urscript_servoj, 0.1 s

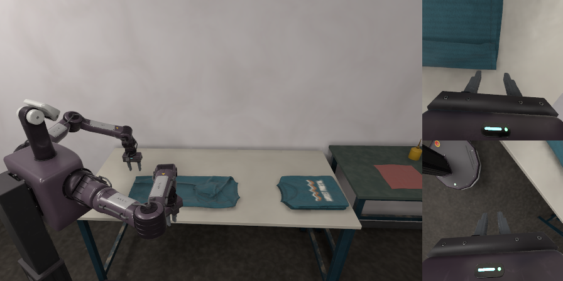R joints 35 95 -39 130 -82 2 47, 321 -360 173, 1 5 -100, 98 -18 0, 22. L joints 98 24 -125 71 -60 11 -9, 593 199 87, 8 4 -100, -52 86 0, 50. Torso joints 766. Base. Camera -318 -1042 1123, 71 50 -50, 56 -83 -3
servoj([0.6124, 1.6560, -0.6883, 2.2713, -1.4342, 0.0364, 0.8279]) # right
rq_move(205) # right
servoj([1.7037, 0.4177, -2.1785, 1.2460, -1.0559, 0.1971, -0.1611]) # left
rq_move(138) # left
set_torso([0.766])
set_base([0.000, 0.000, 0.0000])

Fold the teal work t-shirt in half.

servoj([0.6003, 1.5633, -0.6859, 2.2388, -1.4332, 0.0217, 0.9227]) # right
